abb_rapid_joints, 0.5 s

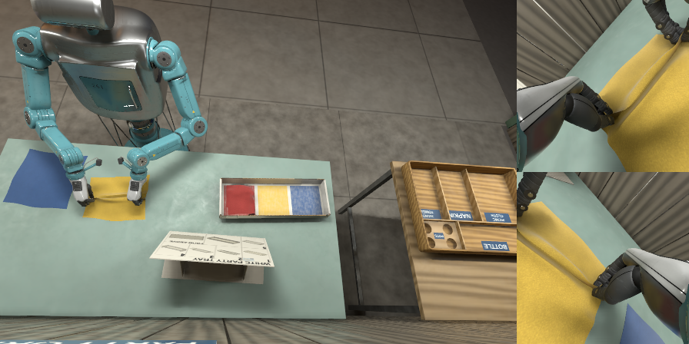R joints 36 15 -47 93 7 -74 42, 530 -78 823, 2 0 -100, 99 10 2, 0, tips 15 35 124, 21 48 125, 4 49 125. L joints 35 24 -48 100 11 -73 44, 518 119 825, 3 -1 -100, -99 10 -3, 0, tips 15 -34 125, 22 -49 125, 5 -48 126. Torso joints 325. Base. Camera 936 499 2076, -42 11 -90, -1 99 13
T_ROB_R: MoveAbsJ [36.4,14.8,-46.7,93.3,6.7,-74.3,42.2], vmax, fine, tool0;
T_ROB_R: g_MoveTo 0.0;
T_ROB_R: Set_thumb [15.2,34.6,124.3];
T_ROB_R: Set_index [20.6,48.3,124.8];
T_ROB_R: Set_middle [4.0,48.9,125.0];
T_ROB_L: MoveAbsJ [35.4,23.8,-47.9,99.8,11.1,-72.7,44.4], vmax, fine, tool0;
T_ROB_L: g_MoveTo 0.0;
T_ROB_L: Set_thumb [15.5,-34.2,125.0];
T_ROB_L: Set_index [21.6,-49.2,125.3];
T_ROB_L: Set_middle [4.6,-47.8,126.0];
Set_torso [324.6];
Set_base [0.0,0.0,0.0];

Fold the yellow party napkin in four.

T_ROB_R: MoveAbsJ [36.3,15.8,-46.2,98.9,6.2,-77.9,42.4], vmax, fine, tool0;
T_ROB_R: g_MoveTo 0.3;
T_ROB_R: Set_thumb [16.2,42.8,122.3];
T_ROB_R: Set_index [20.2,43.1,122.9];
T_ROB_R: Set_middle [4.4,46.9,123.9];
T_ROB_L: MoveAbsJ [36.5,24.3,-47.0,103.1,11.6,-75.8,44.1], vmax, fine, tool0;
T_ROB_L: g_MoveTo 0.4;
T_ROB_L: Set_thumb [16.2,-44.7,122.1];
T_ROB_L: Set_index [20.6,-42.8,123.4];
T_ROB_L: Set_middle [4.3,-44.6,124.2];
